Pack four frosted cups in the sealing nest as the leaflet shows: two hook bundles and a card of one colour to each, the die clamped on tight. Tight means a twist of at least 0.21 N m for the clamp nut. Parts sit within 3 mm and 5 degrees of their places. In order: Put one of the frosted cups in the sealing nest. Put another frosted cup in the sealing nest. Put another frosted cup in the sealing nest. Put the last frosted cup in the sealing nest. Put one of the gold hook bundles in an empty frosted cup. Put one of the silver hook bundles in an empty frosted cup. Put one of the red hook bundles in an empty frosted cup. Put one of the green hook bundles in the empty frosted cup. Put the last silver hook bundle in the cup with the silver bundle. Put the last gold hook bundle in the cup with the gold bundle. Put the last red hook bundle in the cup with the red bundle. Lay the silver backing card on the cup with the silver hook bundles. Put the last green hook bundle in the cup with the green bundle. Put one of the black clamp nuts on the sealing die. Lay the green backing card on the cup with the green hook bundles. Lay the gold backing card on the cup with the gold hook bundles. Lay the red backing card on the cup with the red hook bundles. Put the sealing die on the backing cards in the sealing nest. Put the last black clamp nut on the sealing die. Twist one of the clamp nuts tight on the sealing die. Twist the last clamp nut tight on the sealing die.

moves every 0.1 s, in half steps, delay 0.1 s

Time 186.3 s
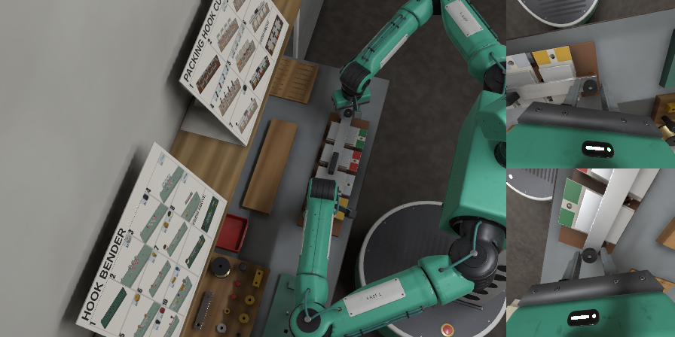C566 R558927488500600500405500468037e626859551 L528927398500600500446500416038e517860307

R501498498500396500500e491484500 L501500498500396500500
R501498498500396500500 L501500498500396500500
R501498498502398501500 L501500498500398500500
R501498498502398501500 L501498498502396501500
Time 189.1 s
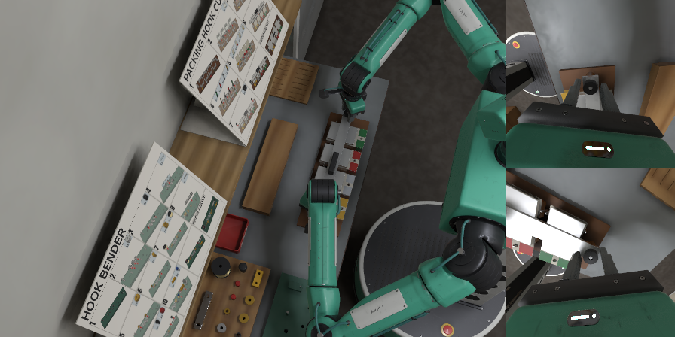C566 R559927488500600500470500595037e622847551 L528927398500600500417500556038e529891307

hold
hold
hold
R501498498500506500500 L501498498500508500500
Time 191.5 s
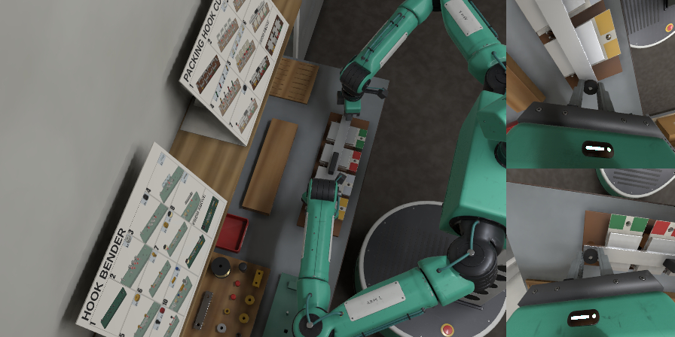C566 R559927488501600500488500401026e625855551 L528927398500600500553500415025e519867306

R496496498501602503500 L501498498501602498500
R498496499501602503500 L501498498500602500500
R497494501502604501500e498506499 L501498498500604500500
R497494501502604501500 L501498498500604500500
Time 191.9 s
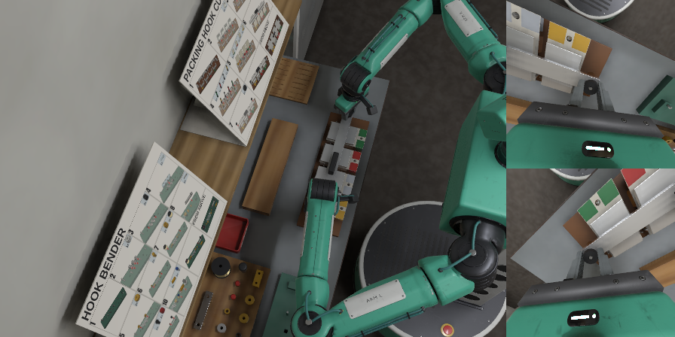C566 R559928488500600500421500438026e626858551 L528927398500600500477500403025e518863306

R497494501502604501500 L501498498500604500500
R499494502502604501500e499508497 L501498498500602500500
R499494502502604501500 L501498498500604500500
R500494500502596501500 L501496498500596500500
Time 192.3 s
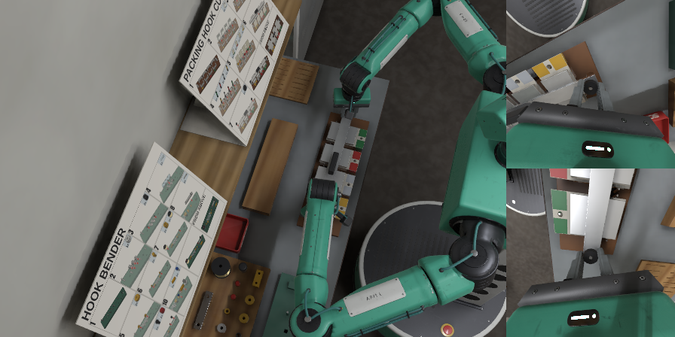C566 R559928488500600499400500503026e626860551 L528927398500600500420500439025e517860307

R500494500502560501500 L501496498500558500500
L501496498500520500500
L501496498500504500500
hold
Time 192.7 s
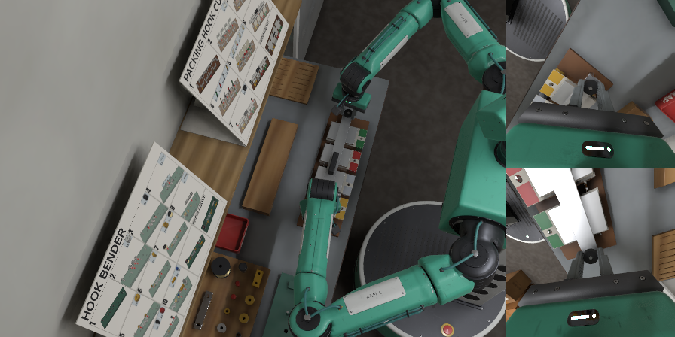C566 R559928488500600500412500547026e627862551 L528927398500600500402500481025e517858307

R500494500502500501515 L501496498500500500514
R500494500502500501511 L501496498500500500513
hold
R503500499500500500500
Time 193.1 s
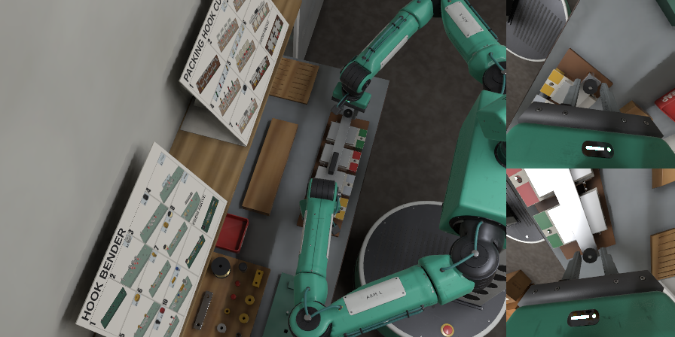C566 R558927488500600500412500547037e627862551 L528927398500600500402500482038e516857307

R503500499500494500500 L503500499500492500500
R501498498500456500500e495488502 L503500499500456500500
R501498498500418500500 L501498498500418500500
R501498498501400498500 L501498498500400500500e502510501
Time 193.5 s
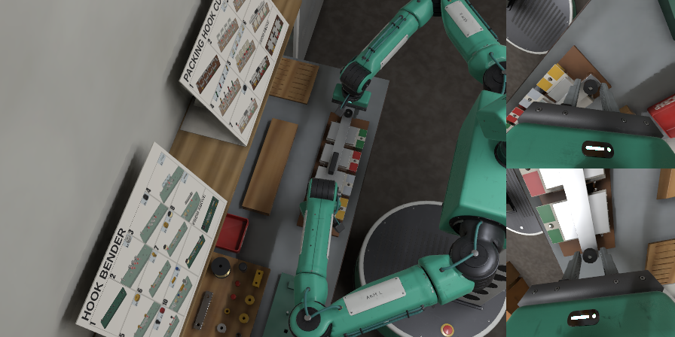C566 R558927488500600500403500526037e627861551 L528927398500600500408500460038e517858307

R503498499500396500500 L503498499500396500500
R503498499500396500500 L502498501500396500500
R503498499500398500500e494490499 L500498500500398500500
R501498498500398500500 L501500498500398500500
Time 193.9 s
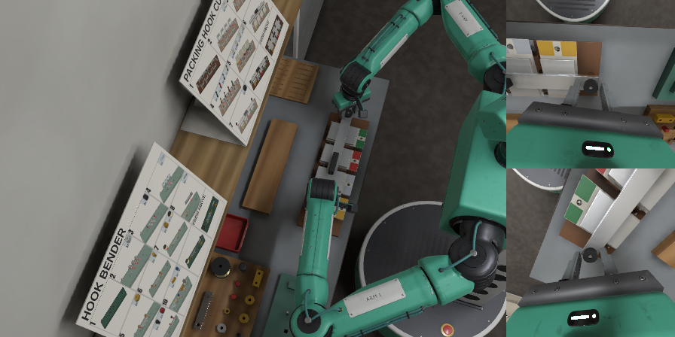C566 R559927488500600500413500450037e626859551 L528927399500600500463500407038e517861307

R500498500500396500500 L501500498500396500500
R501498498500396500500e493486501 L503498499500396500500
R501498498500396500500 L503498499500396500500
R501498498500396500500 L501498498500398500500
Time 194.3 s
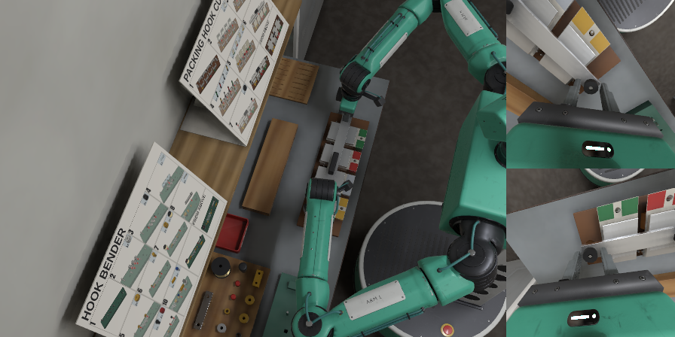C566 R558927488500600500474500403037e625856551 L528927398500600500540500408038e518866306

R501498498500398500500 L501498498500398500500
R501498498500398500500 L503498499499396502500
R503498499502396501500e492488499 L503500499499396502500
R502498501502396501500 L500498500500398500500
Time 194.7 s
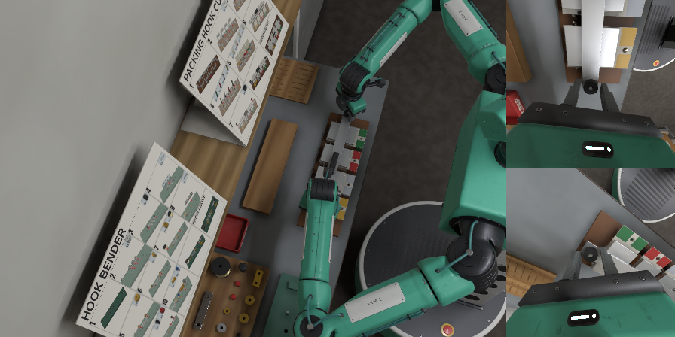C566 R558927488500600500541500409037e625855551 L528927398500600500589500454038e520870306

R500498500500398500500 L501498498500398500500
R501500498500398500500 L503500499500396500500e505516498
R501498498500396500500 L503498499502396501500
R503498499500396500500e492486499 L501498498499398502500
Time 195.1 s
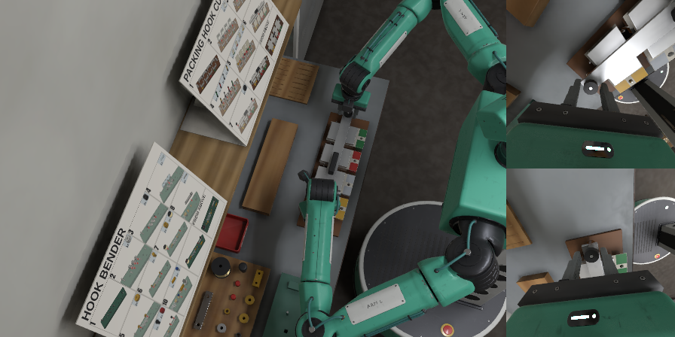C566 R558927488500600500596500474037e624853551 L528927399500600500592500540038e521875306

R503498499500396500500 L501500498499398502500
R501498498500398500500 L503500499500396500500
R501498498500398500500 L503498499500396500500
R501498498500398500500e494490499 L501498498500398500500
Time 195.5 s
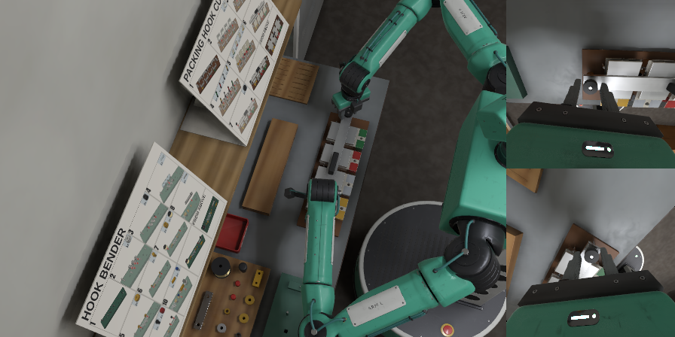C566 R558927488500600500587500549037e623850551 L529927398500600500536500593038e523880306

R501498498500404500500 L501500498500398500500
R501496498500440500500 L501500498500396500500
R503498499500480500500 L503498499500396500500
R502498501 L503498499499398502500
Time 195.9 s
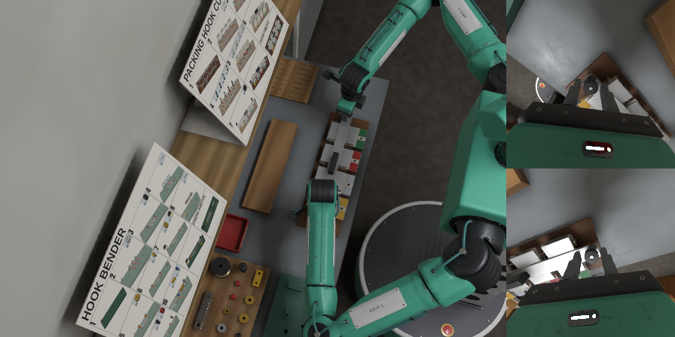C566 R558927488500600500547500588037e622849551 L528927398500600500460500592038e526885306

L503500499500404500500
L503500499500440500500
L501498498
L501498498500498500500
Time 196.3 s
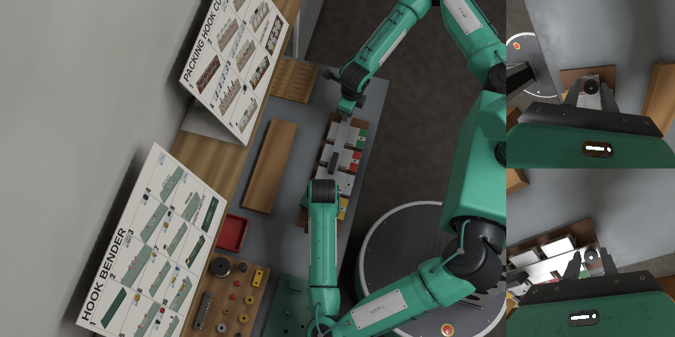C566 R558927488500600500547500588037e623849551 L529927398500600500417500556038e529891307

hold
hold
hold
R501498498499498502472 L500498500500500500472
hold
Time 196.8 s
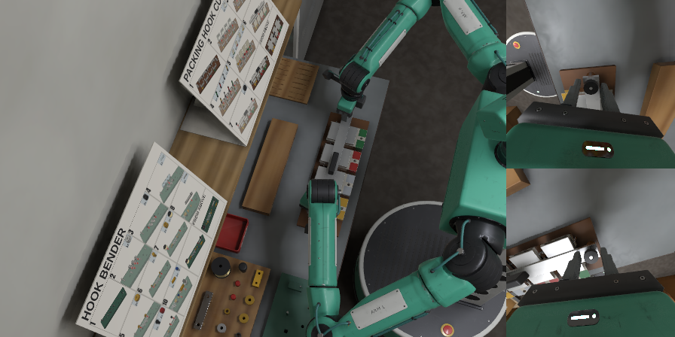C566 R558927488500600500547500588037e623849551 L529927398500600500417500556037e529891307

R503498499500500500500 L503498499
hold
R502498496500520500500 L503498499500524500500
R502498496500556500500 L503498499500566500500
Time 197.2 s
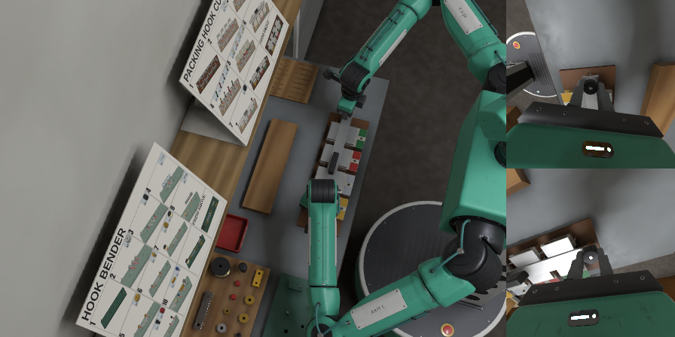C566 R558927489500600500549500587026e623849551 L528927398500600500419500558025e529891307

R502498496500580500500e496504498 L501498498500594500500
R502498496500588500500 L501498498500602500500
R500498496500590500500 L501498498500604500500
R500498496500590500500 L501498498500604500500e483468499
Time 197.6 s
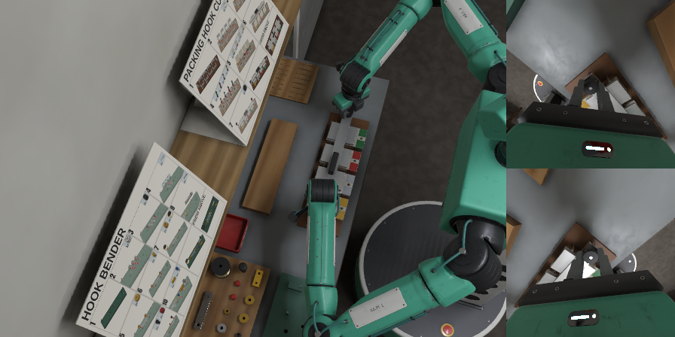C566 R559927489500600500589500546026e623850552 L528927398500600500475500597025e526886306

R500498496500590500500e496506498 L501498498500604500500
R500498496500590500500 L501498498500604500500
R498498495500590500500 L501496498500602500500
R498498495500590500500 L501496498500602500500
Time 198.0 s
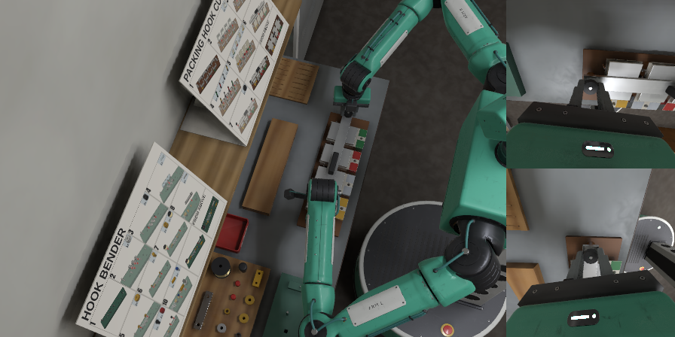C566 R559927489500600500598500480026e624851552 L528927398500600500551500586025e523880306

R498498495500588500500e495506498 L501496498500604500500
R495498496500590500500 L501496498500604500500
R495498496499590502500 L501496498500602500500
R495498496499590502500 L501496498500604500500
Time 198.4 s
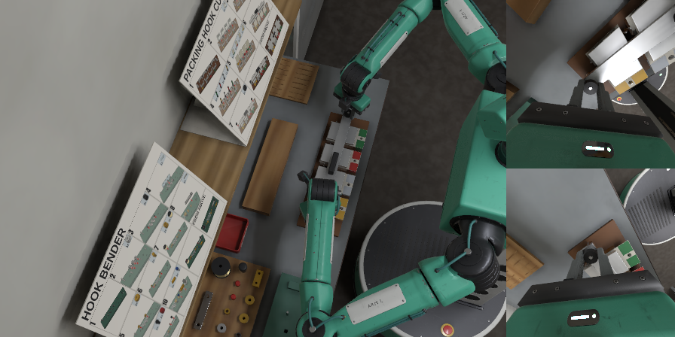C566 R559927489501600501571500429026e624853551 L528927398500600500594500535025e522875306

R495498496499590502500e498506499 L501496498500604500500
R495498498499590502500 L501496498500602500500
R495496498501590503500 L501496498500602500500
R495496498501590503500 L501496498500604500500
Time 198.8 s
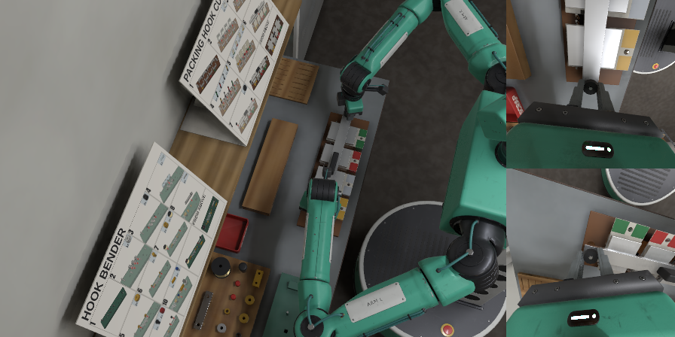C566 R559927488501600500503500400026e625855551 L528927398500600500587500450025e520870306

R494496499501590503500e498504499 L501496498500604500500
R494496499501590503500 L501496498500604500500
R494496499501590503500 L500498500500604500500
R494496499502590501500 L501498498500602500500e493476506
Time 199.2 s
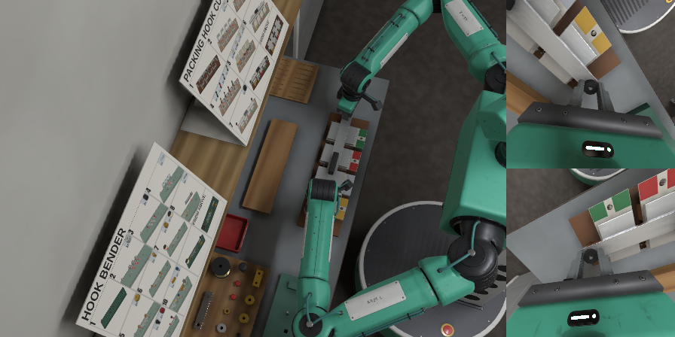C566 R559927488501600499440500420026e625857551 L528927398500600500525500403025e519866306

R496496500502590501500 L501496498500604500500
R495496502502590501500e498506499 L501496498500604500500
R497496503502590501500 L501496498500602500500
R497496503502590501500 L501496498500604500500
